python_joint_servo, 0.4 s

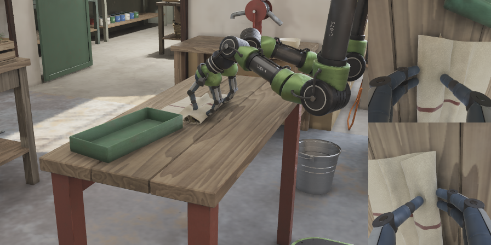R joints -24 -1 111 -20 -65 -155, 519 -71 36, 16 0 -99, -99 0 -16, 22, tips 0 -20 145, 12 19 147, -12 19 147. L joints -23 -2 111 -20 -64 -156, 521 78 36, 17 0 -99, 99 0 17, 36, tips 0 27 145, 12 -26 147, -12 -26 147. Torso joints 599. Base. Camera -87 1468 511, 41 -85 -33, -90 -44 -1
right.servo_j([-0.424, -0.022, 1.938, -0.354, -1.129, -2.700])
right.gripper.move(0.022)
right.move_thumb(0.000, -0.020, 0.145)
right.move_index(0.012, 0.019, 0.147)
right.move_middle(-0.012, 0.019, 0.147)
left.servo_j([-0.408, -0.028, 1.941, -0.347, -1.114, -2.715])
left.gripper.move(0.036)
left.move_thumb(0.000, 0.027, 0.145)
left.move_index(0.012, -0.026, 0.147)
left.move_middle(-0.012, -0.026, 0.147)
torso.move(0.599)
base.move(0.000, 0.000, 0.000)

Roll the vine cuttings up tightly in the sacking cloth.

right.servo_j([-0.423, -0.021, 1.935, -0.352, -1.128, -2.700])
left.servo_j([-0.386, 0.011, 1.884, -0.312, -1.132, -2.737])
left.gripper.move(0.053)
left.move_thumb(0.000, 0.036, 0.145)
left.move_index(0.012, -0.034, 0.147)
left.move_middle(-0.012, -0.033, 0.147)
